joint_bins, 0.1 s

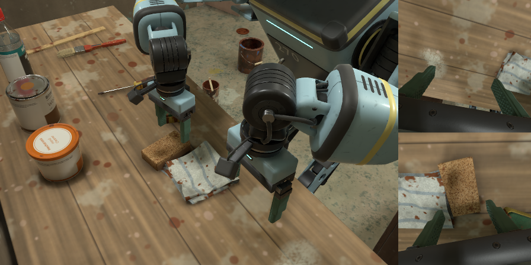R joints 135 9 -98 82 -78 85 -120, 529 10 70, 0 0 -100, 21 -98 0, 73. L joints 143 53 -94 95 102 -100 44, 536 319 164, 0 0 -100, 3 -100 0, 100. Torso joints 305. Camera 824 600 672, -39 -62 -68, -85 53 0

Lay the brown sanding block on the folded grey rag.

126 128 126 128 127 127 130 163 128 128 128 128 128 128 128 231 128
